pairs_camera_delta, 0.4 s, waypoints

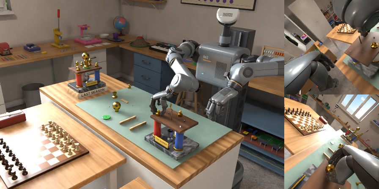R 81 91 1342, -4 91 42, -78 -30 55, 23, tips 14 24 123, 25 66 124, 6 61 124, -13 42 57. L 324 93 1157, -2 91 41, 89 -17 43, 35, tips 17 -21 123, 26 -72 124, 6 -72 124, -13 -40 66. Base. Camera 799, 2 -91 -40

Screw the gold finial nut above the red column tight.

R: position x=+0 y=+0 z=+0 rotation rx=+0.2 ry=-0.1 rz=-0.1 grip=+5 thumb thumb_x=+1 thumb_y=-2 thumb_z=+0 index index_x=+0 index_y=+2 index_z=+0 middle middle_x=+0 middle_y=+4 middle_z=+0 ring ring_x=+0 ring_y=-1 ring_z=+0 | L: position x=+0 y=+1 z=+0 grip=-1 thumb thumb_x=+0 thumb_y=+0 thumb_z=+0 index index_x=+0 index_y=+0 index_z=+1 middle middle_x=+0 middle_y=-1 middle_z=+0 ring ring_x=+0 ring_y=+0 ring_z=+0
